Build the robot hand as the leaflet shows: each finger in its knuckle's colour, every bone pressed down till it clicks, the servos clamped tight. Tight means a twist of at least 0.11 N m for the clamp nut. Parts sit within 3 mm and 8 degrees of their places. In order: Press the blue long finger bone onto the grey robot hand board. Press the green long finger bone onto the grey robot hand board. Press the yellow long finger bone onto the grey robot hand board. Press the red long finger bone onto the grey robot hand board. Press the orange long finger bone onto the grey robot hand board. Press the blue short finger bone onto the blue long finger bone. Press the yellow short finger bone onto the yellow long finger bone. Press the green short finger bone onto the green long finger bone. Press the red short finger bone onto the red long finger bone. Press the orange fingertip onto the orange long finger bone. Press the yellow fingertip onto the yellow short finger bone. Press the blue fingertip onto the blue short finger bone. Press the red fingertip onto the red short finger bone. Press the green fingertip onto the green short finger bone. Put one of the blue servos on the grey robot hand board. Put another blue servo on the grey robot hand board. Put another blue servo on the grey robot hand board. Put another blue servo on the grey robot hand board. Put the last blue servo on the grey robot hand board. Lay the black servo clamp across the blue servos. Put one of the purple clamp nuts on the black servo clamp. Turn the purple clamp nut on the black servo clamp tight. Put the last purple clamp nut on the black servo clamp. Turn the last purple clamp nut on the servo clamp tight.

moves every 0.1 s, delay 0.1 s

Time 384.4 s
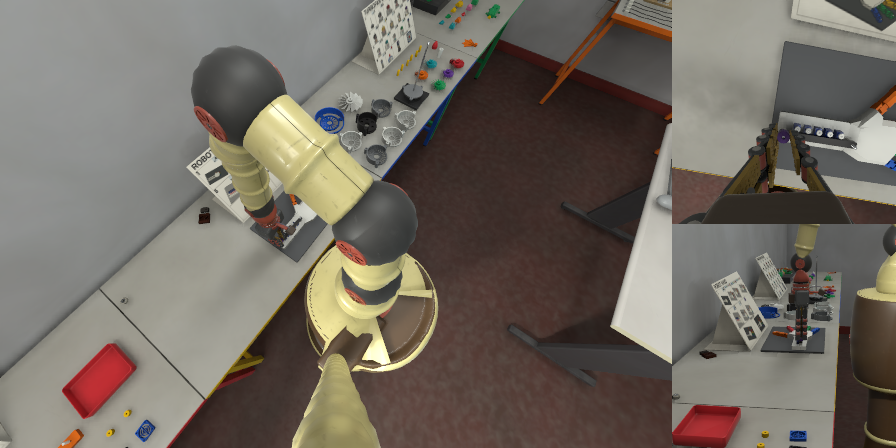C566 R447722334500600500546500589019e473553316

R502498500500543500500
R502498500500543500500
R502498500500543500500
R501498500500543500500
R501498500500543500500
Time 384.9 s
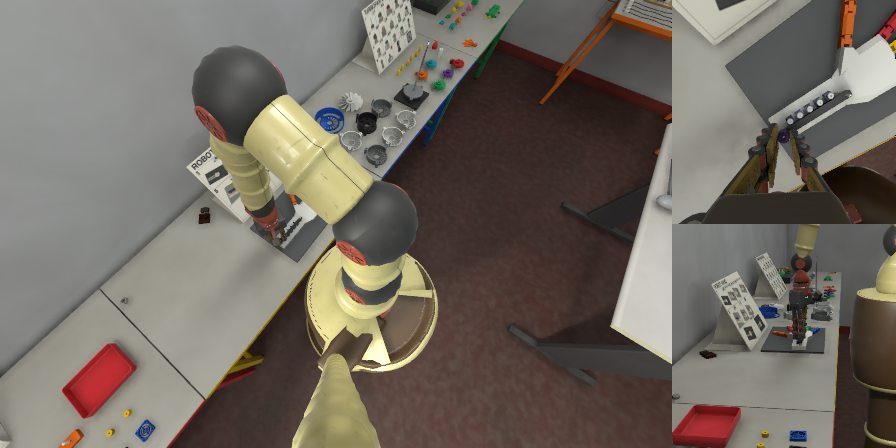C566 R448722335500600500594500533019e473553316

R501498500500543500500
R501498500500543500500
R501498500500543500500
R501498500500543500500
R501498500500543500500
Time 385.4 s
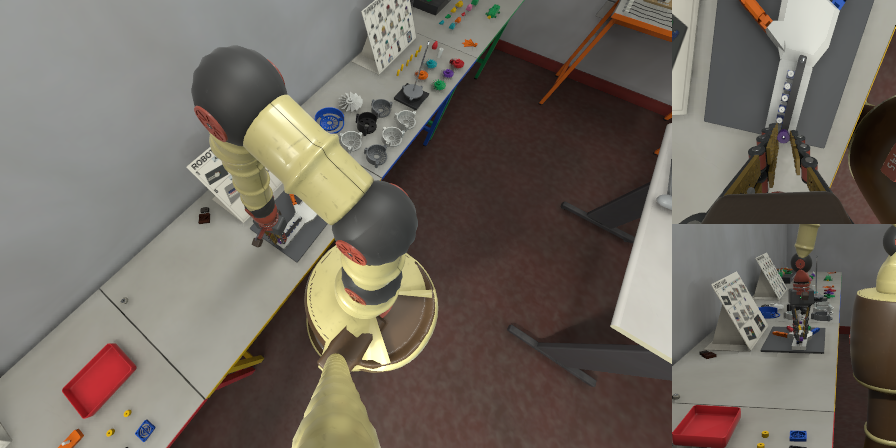C566 R448722334500600500592500460019e473553316

R501498500500543500500
R501498500500542500500
R501498500500542500500
R501499500500543500500
R501499500500543500500
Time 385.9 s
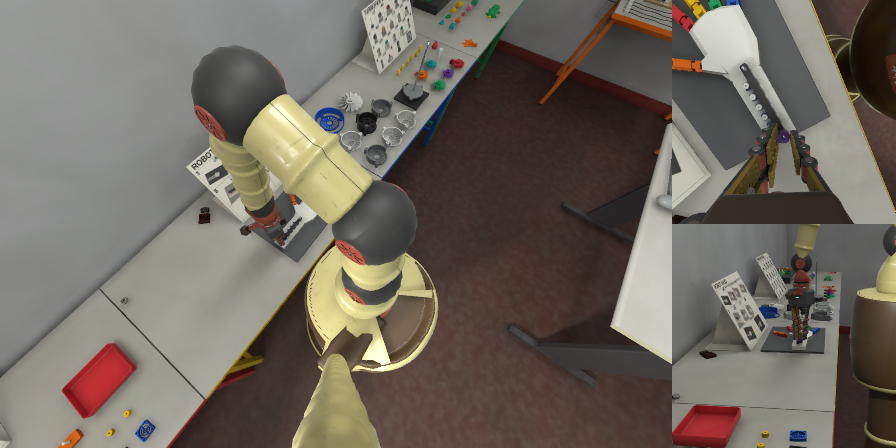C566 R448722334500600500541499409019e473553316

R501499500500539500500
R501499500500525500500
hold
hold
R501499500500500500514
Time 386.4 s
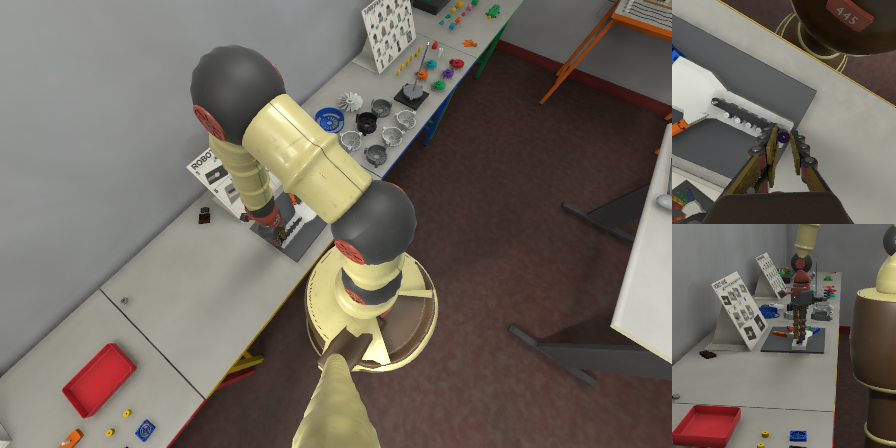C566 R448722334500600499489499401019e472553316

R501499500500500500511
hold
hold
hold
hold
R502498500
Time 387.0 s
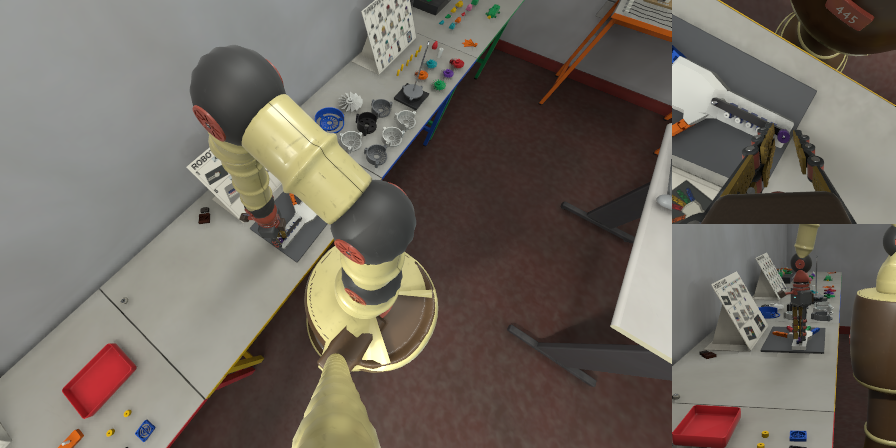C566 R448722334500600499489499401030e472553316

hold
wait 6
R501499500500497500500
R501499500500486500500
R501498500500474500500
R501498500500468500500
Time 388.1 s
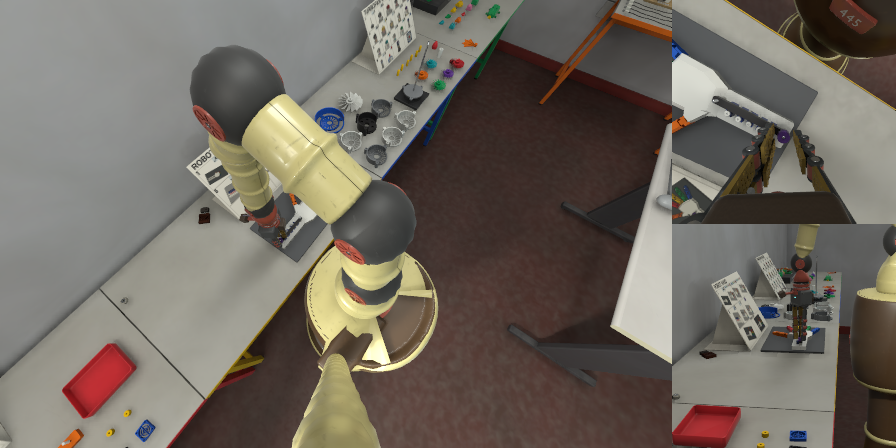C566 R448722334501600499497499400030e472553316

R501498500500467501500
R501499500500467501500
R501499500500467500500
R501499501500467500500
R501499501500467500500
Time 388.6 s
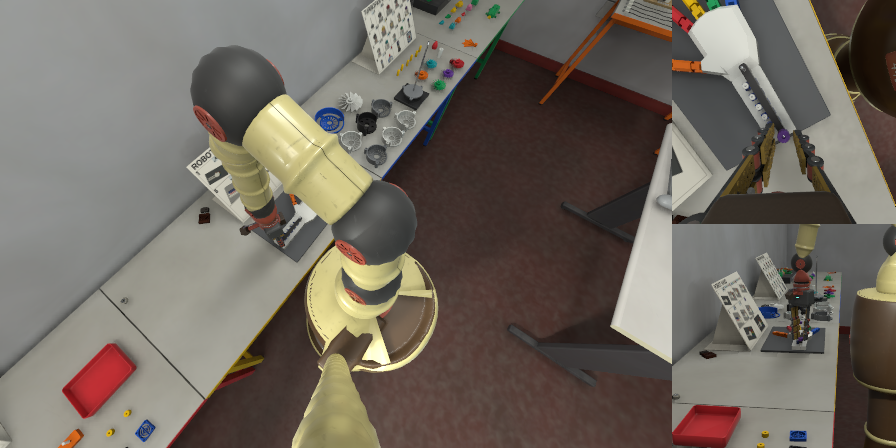C566 R448722334500600500551500414030e472553316

R501498500500467500500
R501498500500466500500
R501498500500467500500
R501499500500467500500
R501499500500467500500
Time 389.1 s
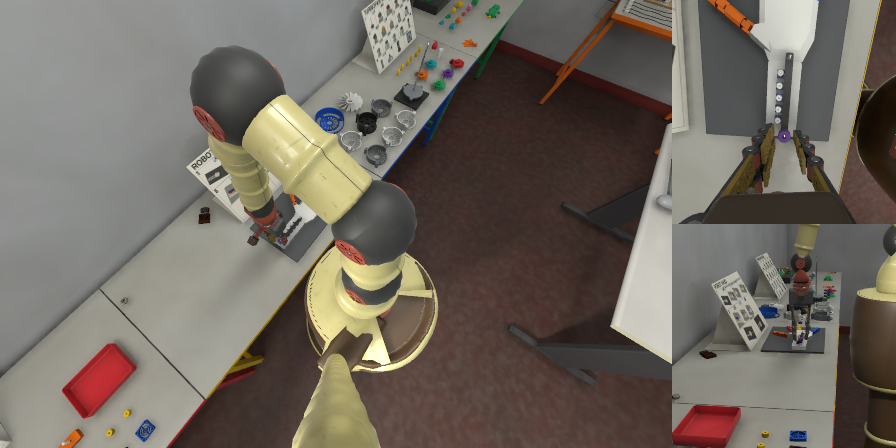C566 R448722334501600500590500457030e472553316

R501499500500467500500
R502499500500467500500
R502498500500467500500
R502498500500467500500
R501498500500467500500
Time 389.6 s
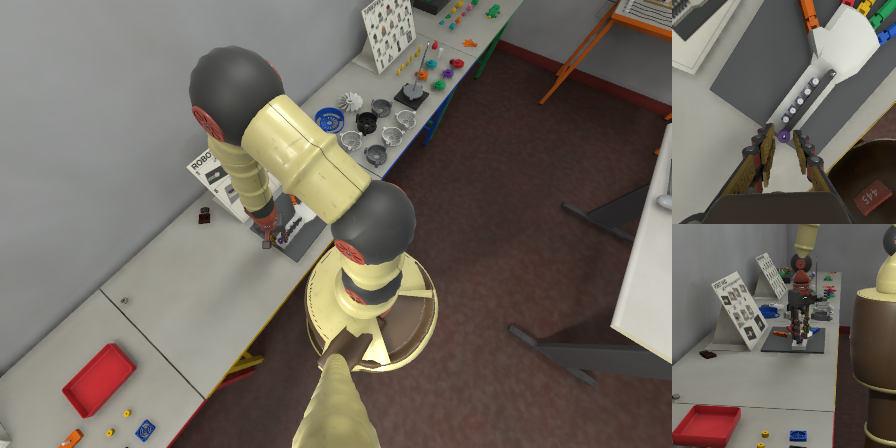C566 R448722334501600501599499513030e472553316

R501499500500467500500
R501499501500467501500
R501499501500466501500
R501498500500466500500
R500498500500467500500
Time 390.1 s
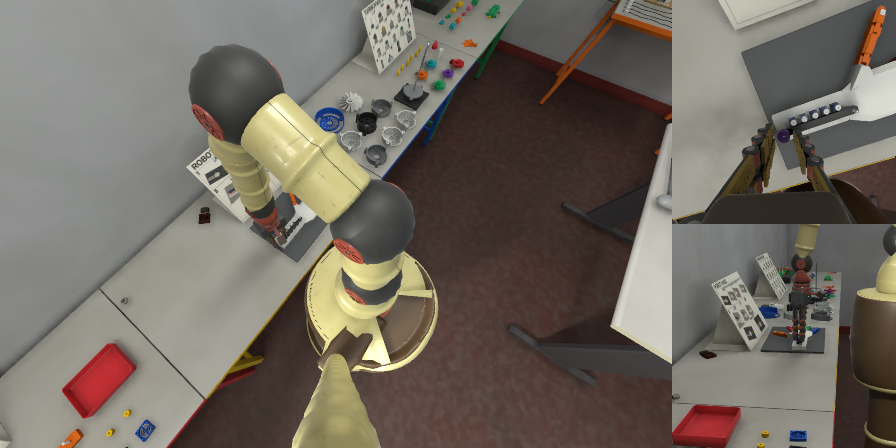C566 R448722334500600501576500565030e472553316

R500498500500467500500
R501499500500467500500
R501499500500467500500
R502499500500470500500
R501498501500481501500
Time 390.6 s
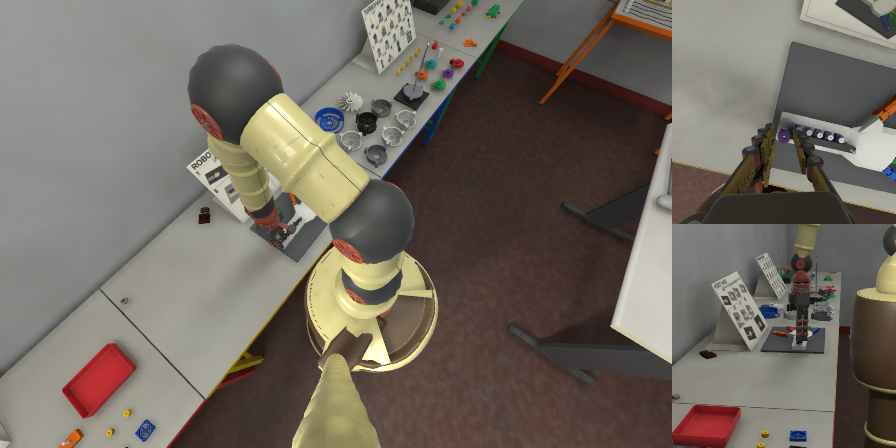C566 R447722334500600500527500596030e472553316

hold
hold
R502499500
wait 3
R501498500500500500470
hold
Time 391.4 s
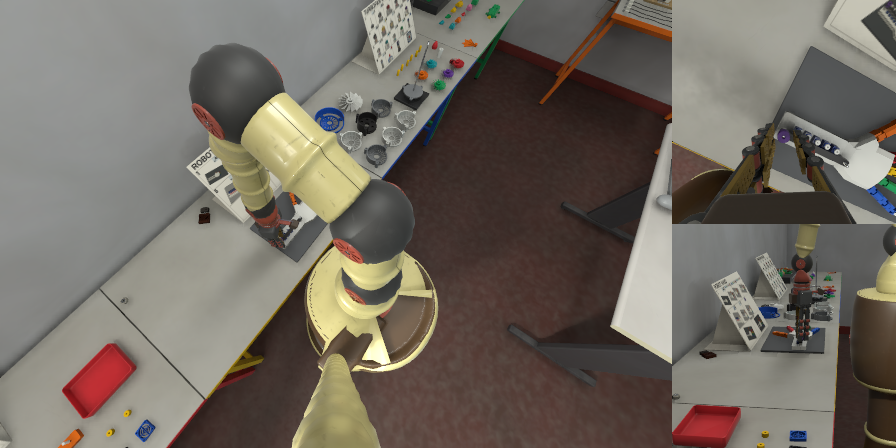C566 R447722334499600500511500599030e472553316

hold
hold
hold
hold
hold
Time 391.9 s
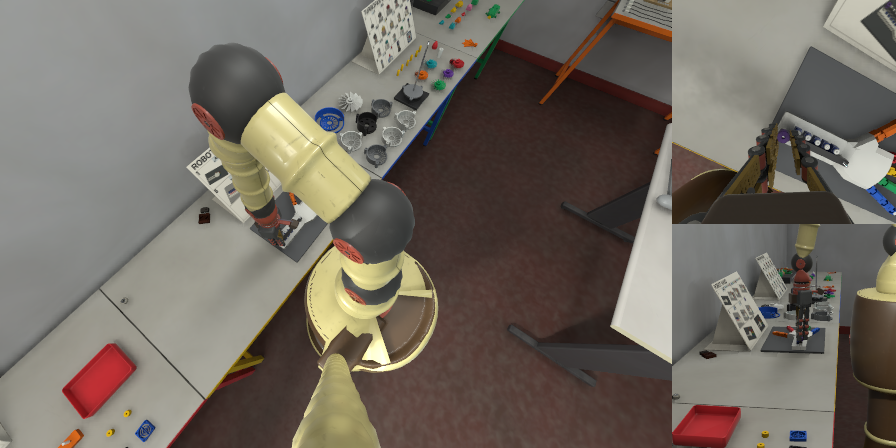C566 R447722334499600500511500599019e472553316

hold
hold
hold
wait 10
R502499500500503500500
R502499500500518500500
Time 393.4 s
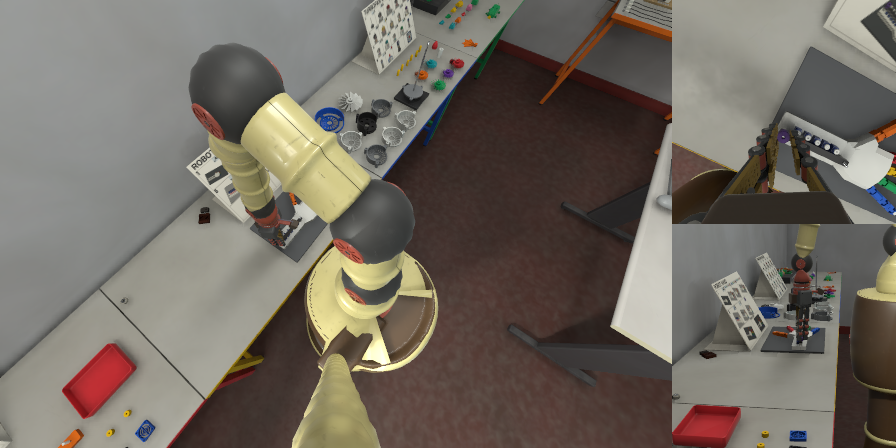C566 R447722334499600500511500599019e472553316

R502499500500533500500
R501499500500542500500
R501499500500543500500
R501499500500543500500
R501499500500543500500
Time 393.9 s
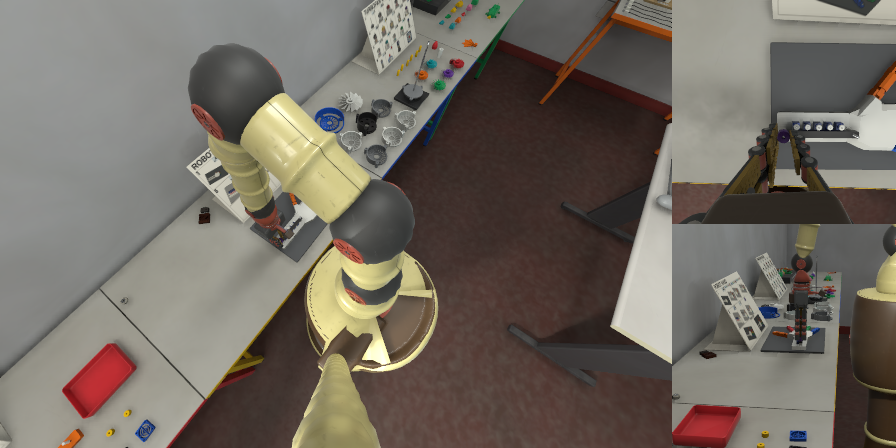C566 R447722334500600501559499580019e472553316

R501498500500543500500
R501498500500543500500
R501498500500543500500
R501498500500543501500
R501498500500543501500
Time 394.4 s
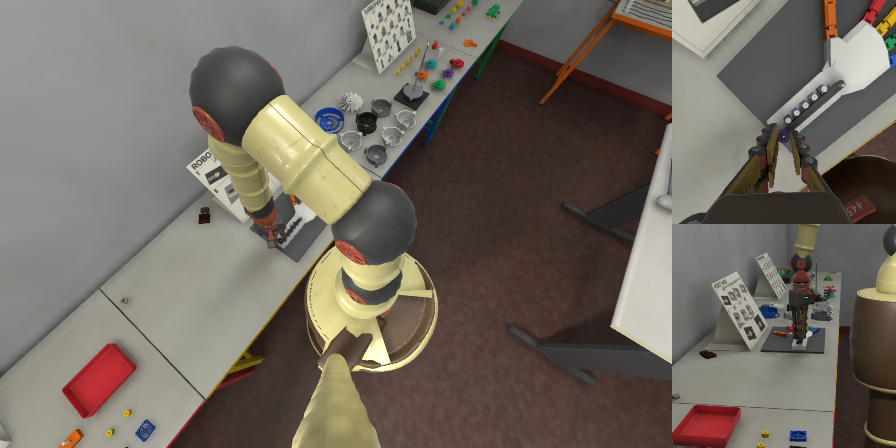C566 R448722334501600501598499519019e472553315

R501498500500543501500
R501498500500543501500
R501498500500543501500
R500498500500543500500
R500498500500543500500
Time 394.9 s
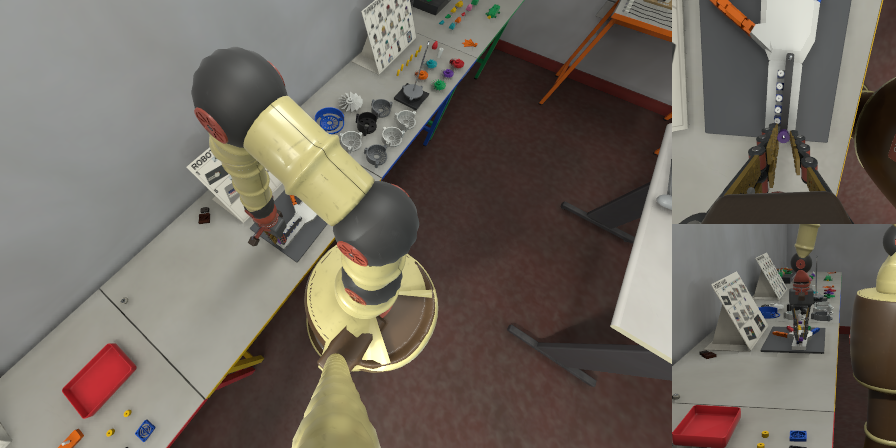C566 R448722334501600500585500447019e473553315

R500498500500542501500
R501498500500542501500
R501498501500543501500
R501498501500543500500
R501498500500539500500
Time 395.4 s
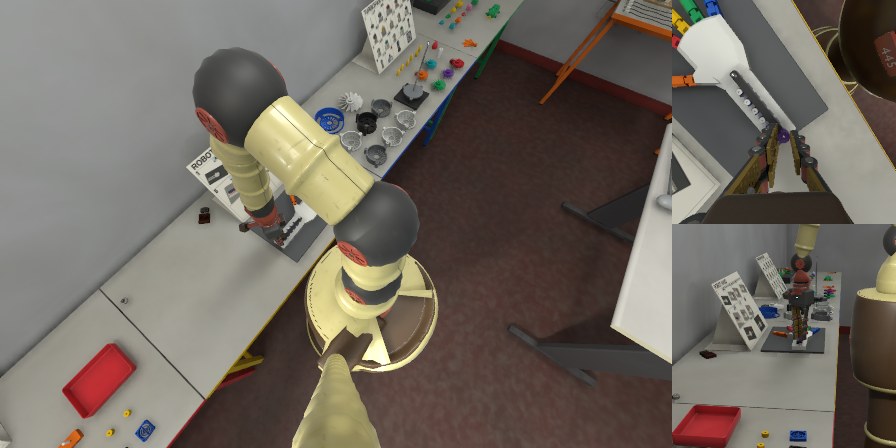C566 R448722334500600499526499403019e473553315

R501498500500524500500
R501498500500510500500
hold
hold
R501499500500500500515
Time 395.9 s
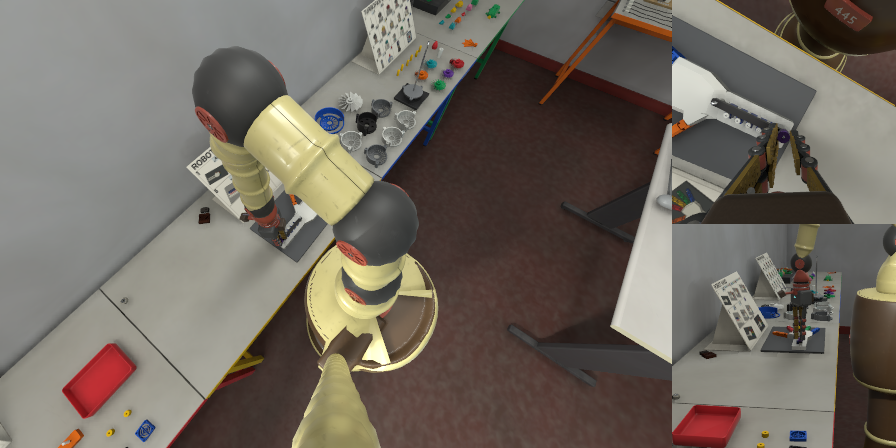C566 R448722334500600499489499401019e473553316

R501499500500500500511
hold
hold
hold
hold
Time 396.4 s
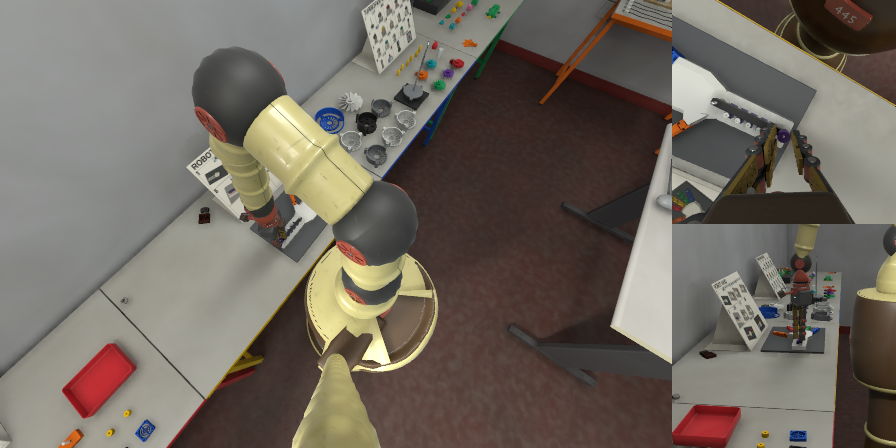C566 R448722334501600499489499401028e473553316

hold
R502498500
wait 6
R501499500500497500500
R501499500500486500500
R501498500500474500500
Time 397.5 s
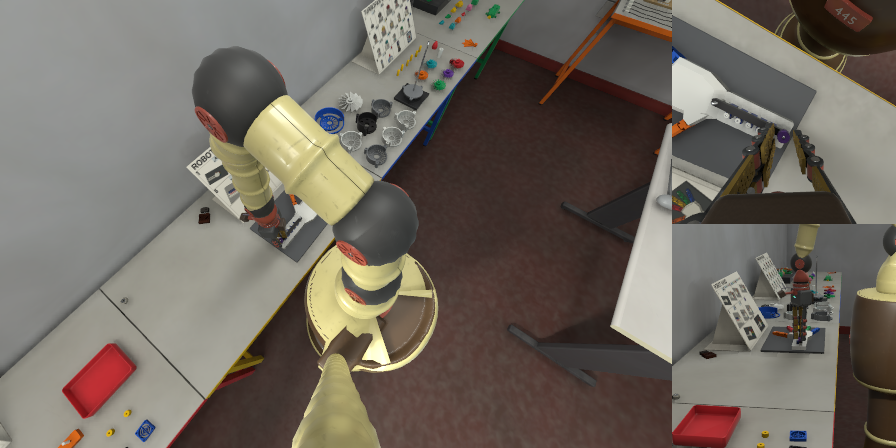C566 R448722334501600499490499400030e473553316

R501498500500468500500
R501498500500467501500
R501499500500467501500
R501499501500467500500
R501499501500466500500
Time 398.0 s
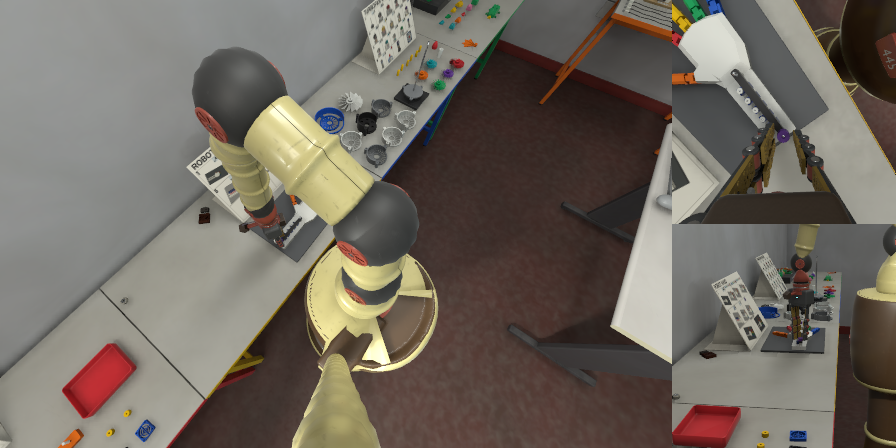C566 R448722334500600499540499408030e473553315

R501498501500467500500
R501498500500467500500
R501498500500467500500
R501499500500467500500
R501499500500467500500
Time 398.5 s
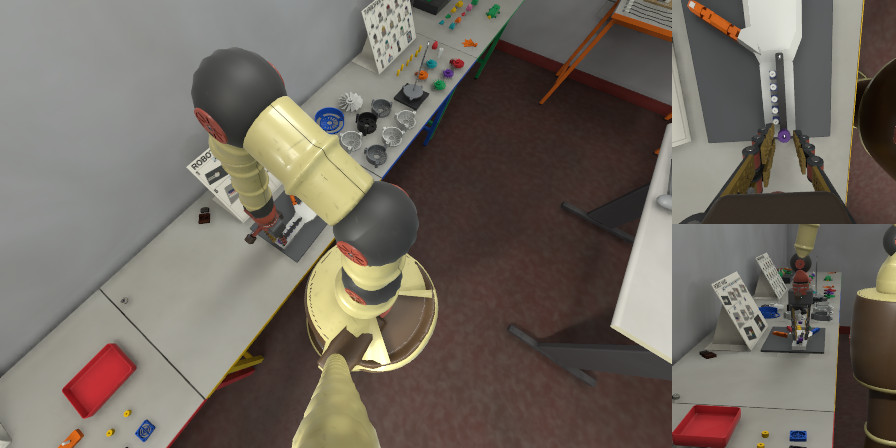C566 R448722334501600500584499446030e473553315

R501499500500467500500
R502499500500467500500
R502498500500467500500
R501498500500467500500
R501499500500467500500
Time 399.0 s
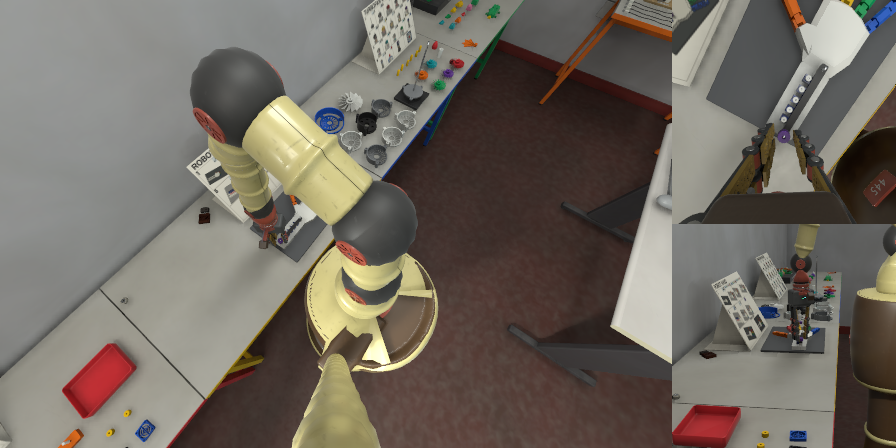C566 R448722334501600501600499501030e472553315

R502499500500467500500
R502499500500466500500
R501498500500466500500
R501499499500467500500
R501499500500467501500
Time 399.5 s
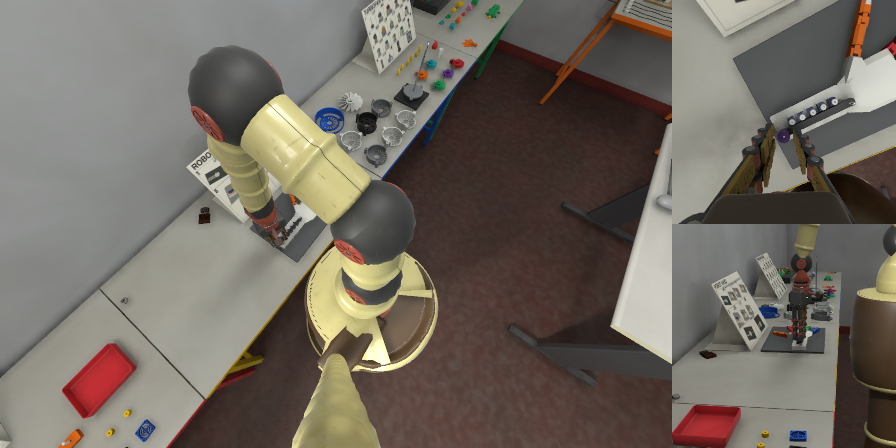C566 R448722334501600501583499556030e472553316

R502499500500467501500
R502498501500467500500
R501498500500467500500
R501499500500467500500
R501499500500470500500
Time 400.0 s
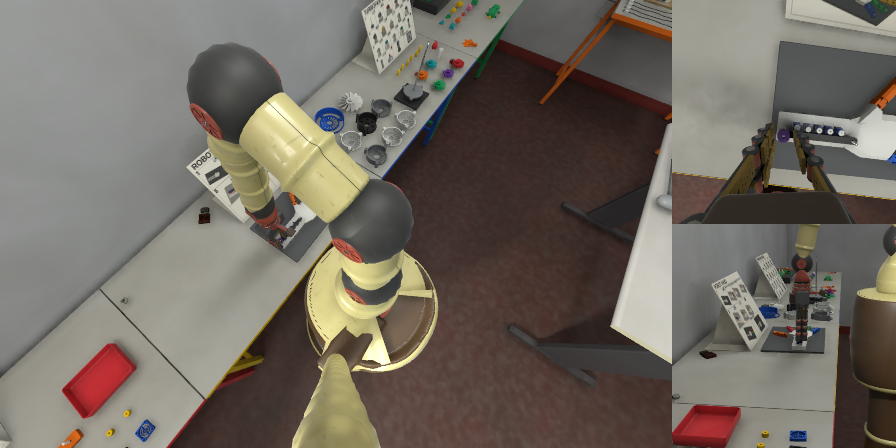C566 R447722334499600501539499592030e472552316

R501499500500481500500
hold
hold
hold
hold
hold
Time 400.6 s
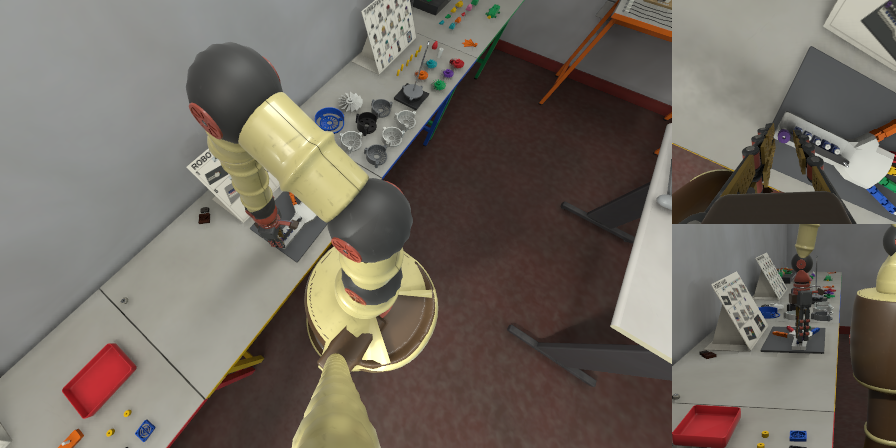C566 R447722334499600501511499599030e471553316

hold
R501498500500500500471
hold
hold
hold
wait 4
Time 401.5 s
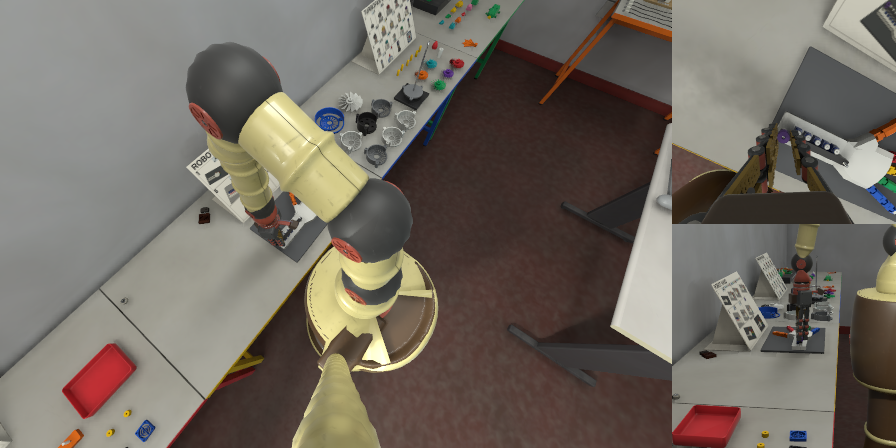C566 R447722334499600501511499599019e471552316

hold
hold
hold
R502499500
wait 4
R501498500
hold
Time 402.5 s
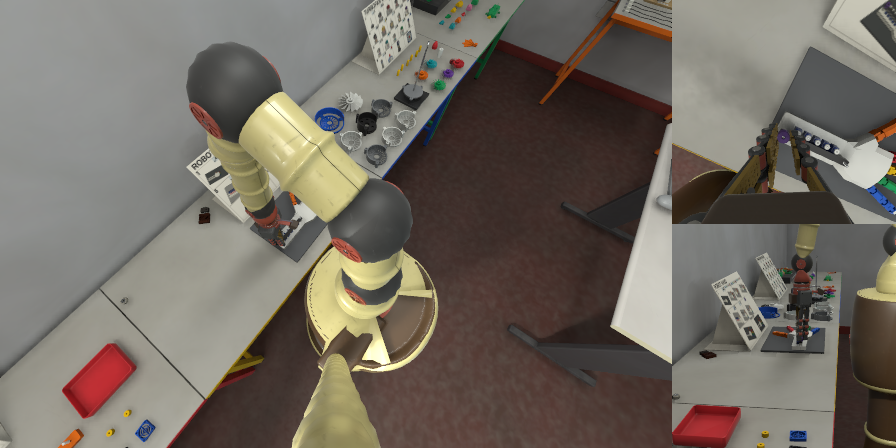C566 R447722334499600501511499599019e472552316

hold
hold
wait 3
R501498500500503500500
R501498500500518500500
R501498500500533500500
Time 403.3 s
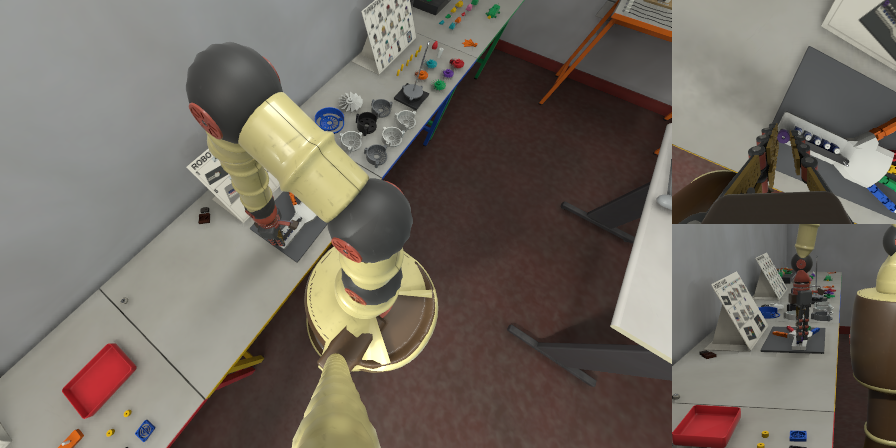C566 R447722334499600501515499599019e471552316

R502499500500541500500
R502499500500543501500
R502499500500543501500
R501499500500543500500
R501499500499543500500
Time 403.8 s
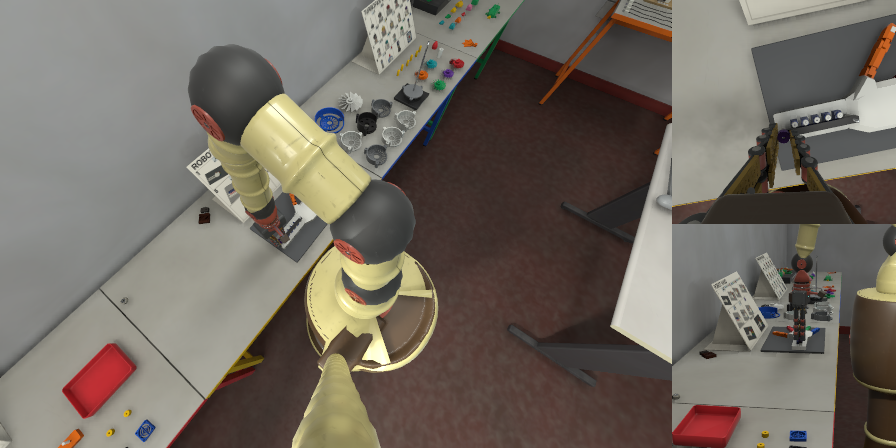C566 R448722335500600502576499565019e472553316

R501499500500543500500
R501499500500543501500
R501498500500543501500
R501498500500543500500
R501498500500543500500
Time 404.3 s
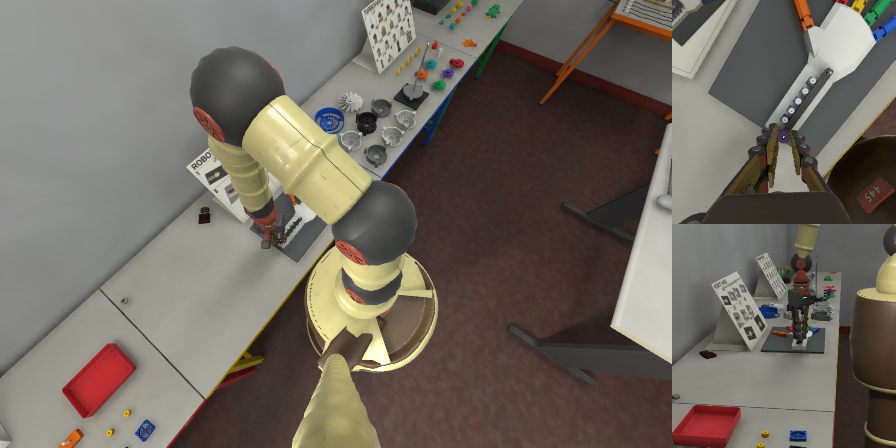C566 R448722335501600501600499496019e472553315

R501498500500543500500
R501499500500543501500
R501499500500543501500
R501499500500543500500
R501498500500542500500
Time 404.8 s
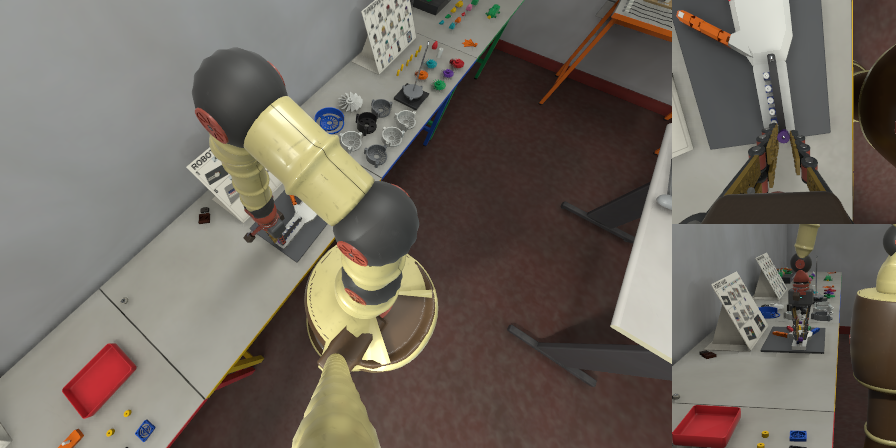C566 R448722334501600500570499429019e473553315

R501498500500542500500
R501498500500543500500
R501498500500543500500
R501498500500539500500
R501498500500525500500
